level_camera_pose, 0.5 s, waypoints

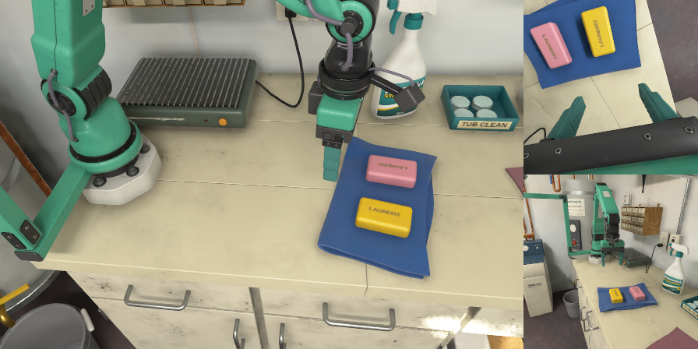R 87 423 426, 0 100 0, -34 0 -94, 81. Camera 1465, -5 74 67, 100 7 0
R522606356500600500466500406081

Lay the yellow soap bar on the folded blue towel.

done
